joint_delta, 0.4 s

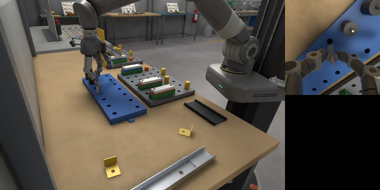R joints -15 46 -30 70 -4 84 75, 726 -35 958, -1 -4 -100, -39 -92 4, 16, tips 0 -21 175, 30 107 170, 0 18 177, -30 107 170. Torso joints 699. Base. Camera 614 757 1282, -12 -87 -48, -99 12 3

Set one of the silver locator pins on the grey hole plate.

R456385449700518413588485t500515494i500490505m500478491r500491504 B500500500
